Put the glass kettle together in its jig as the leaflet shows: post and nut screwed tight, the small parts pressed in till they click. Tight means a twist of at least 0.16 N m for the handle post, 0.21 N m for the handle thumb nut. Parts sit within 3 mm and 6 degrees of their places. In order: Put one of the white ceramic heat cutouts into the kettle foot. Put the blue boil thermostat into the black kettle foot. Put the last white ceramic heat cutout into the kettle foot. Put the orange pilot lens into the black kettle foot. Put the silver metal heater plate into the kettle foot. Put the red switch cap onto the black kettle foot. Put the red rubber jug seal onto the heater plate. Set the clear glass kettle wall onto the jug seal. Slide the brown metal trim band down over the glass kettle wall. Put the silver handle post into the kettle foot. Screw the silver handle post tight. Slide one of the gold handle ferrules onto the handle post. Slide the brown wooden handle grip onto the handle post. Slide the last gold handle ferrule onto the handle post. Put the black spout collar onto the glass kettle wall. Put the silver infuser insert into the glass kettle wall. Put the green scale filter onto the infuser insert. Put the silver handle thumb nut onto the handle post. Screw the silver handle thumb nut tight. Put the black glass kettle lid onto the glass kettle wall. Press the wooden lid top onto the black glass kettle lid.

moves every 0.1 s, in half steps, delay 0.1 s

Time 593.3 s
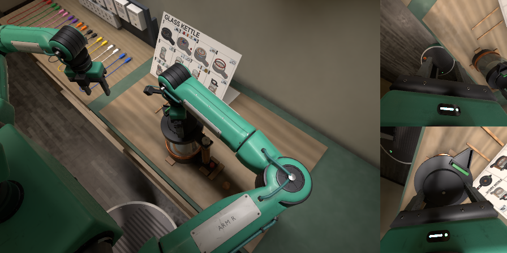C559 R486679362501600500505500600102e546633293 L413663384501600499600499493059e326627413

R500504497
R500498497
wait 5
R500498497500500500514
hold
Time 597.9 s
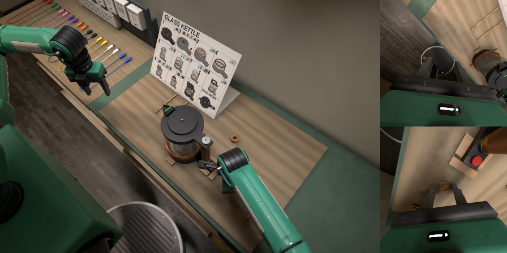C559 R525720319500600500504500600046e559651233 L413663384501600499600499493059e326626413

R499508499
hold
hold
R499498499
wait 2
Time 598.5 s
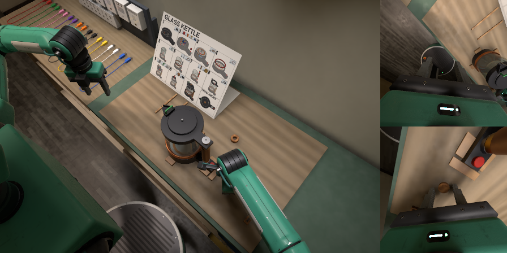C559 R525721319500600500504500600046e559652233 L413663384501600499600499493059e326627413

hold
hold
R497498500
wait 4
R499502499
R499504499
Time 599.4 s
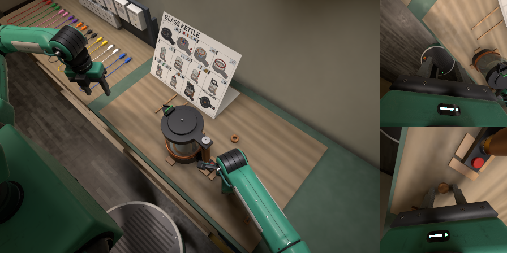C559 R524721319500600500504500600046e559652234 L413663384501600499600499493059e326627413

R499506499
R499506499
R499506499
R497506500
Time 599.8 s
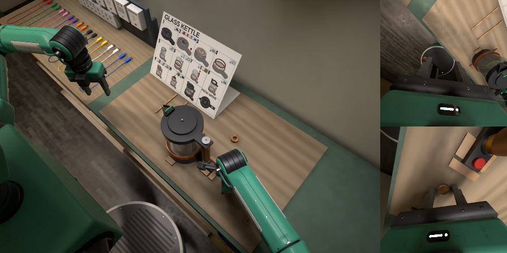C559 R524723319500600500504500600046e559653234 L413663384501600499600499493059e326627413

R496506499
R497504497
hold
hold
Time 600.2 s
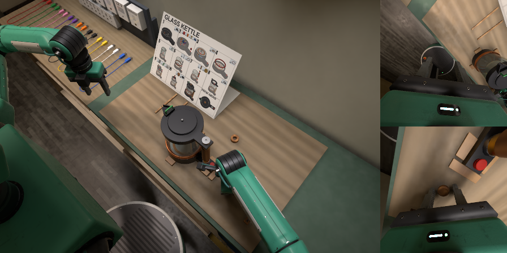C559 R524724319500600500504500600046e559654234 L413663384501600499600499493059e326627413

hold
R499500499500500500494
hold
R500498500500500500494
hold
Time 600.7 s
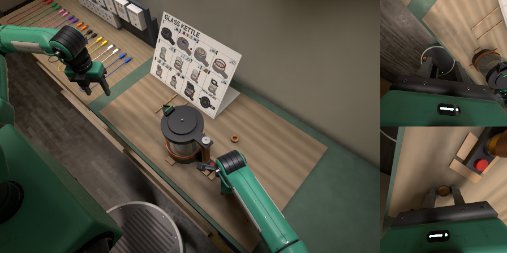C559 R524724319500600500504500600034e559654234 L413663384501600499600499493059e326627413

R499498499500500500494
hold
R499498499500500500494
hold
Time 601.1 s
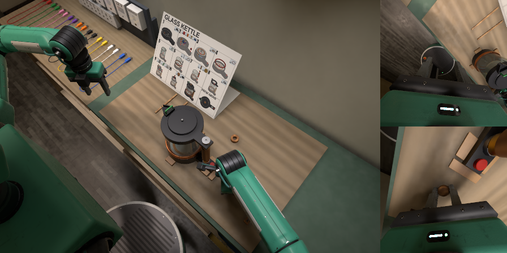C559 R524724319500600500504500600029e559654234 L413663384501600499600499493059e326627413

R499498499500500500494
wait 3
R499494499
R499490499
R500486500
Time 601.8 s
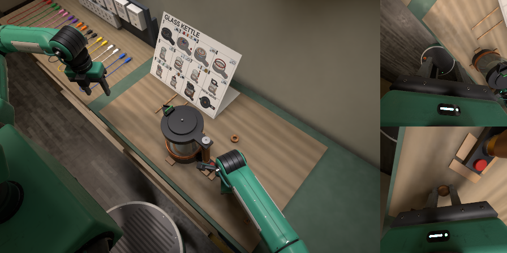C559 R524723319500600500504500600028e559653234 L413663384501600499600499493059e326627413

R500484500
R499480499
R499474499
R500468500
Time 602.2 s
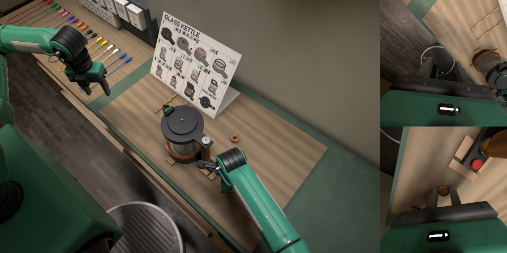C559 R524719319500600500504500600028e559652234 L413663384501600499600499493059e326627413

R500460500
R499452499
R497444500
R497438503
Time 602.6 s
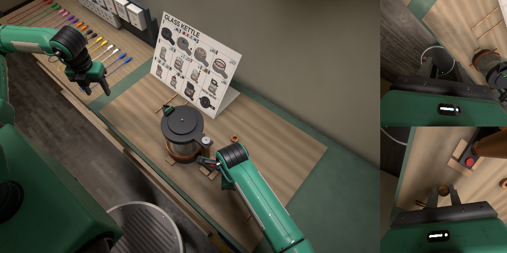C559 R524710319500600500504500600028e560648234 L413663384501600499600499493059e326627413

R497434503e506470508
R496432502
R494432503
R496432504
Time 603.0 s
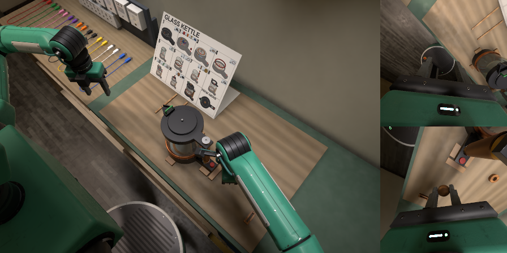C559 R523695320500600500504500600028e561642236 L413663384501600499600499493059e326627413

R496434502
R493434502
R490436507
R489440512
